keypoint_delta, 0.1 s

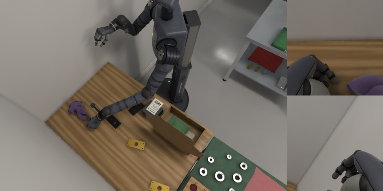R -346 983 876, -53 70 -48, -58 -71 -40, 13, tips 15 27 124, 15 67 126, 7 44 74, -10 40 66, -22 39 60. L -481 1365 466, -56 77 31, 49 0 87, 13, tips 15 -27 124, 15 -66 126, 7 -44 75, -10 -40 66, -21 -39 60. Base. Camera 1386, -4 89 44, 100 5 0

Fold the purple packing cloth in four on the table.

R500500500503503502498497498t500500500i500500500m500500500r500500500l501500500 L501503500495499495500499503t500500500i500500500m500500500r500500500l500500500
